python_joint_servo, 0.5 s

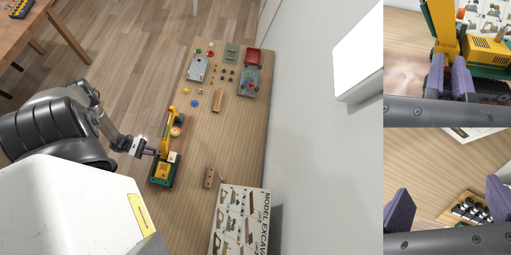R joints -57 2 0 142 0 -86 1, 59 -239 210, -2 -1 -100, 2 -100 1, 94. L joints -9 53 -83 73 -136 -78 -16, 115 312 106, 72 -69 0, -69 -72 0, 12. Torso joints 614. Base. Head 61 69. Camera 187 49 937, 18 31 -93, 87 -49 0
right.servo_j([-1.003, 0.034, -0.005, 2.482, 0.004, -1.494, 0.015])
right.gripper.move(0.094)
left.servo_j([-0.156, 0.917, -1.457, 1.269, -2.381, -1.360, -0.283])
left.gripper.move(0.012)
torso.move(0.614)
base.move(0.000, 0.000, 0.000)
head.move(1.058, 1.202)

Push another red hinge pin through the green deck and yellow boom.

left.servo_j([-0.144, 0.913, -1.453, 1.290, -2.377, -1.331, -0.289])
left.gripper.move(0.006)
head.move(1.055, 1.201)
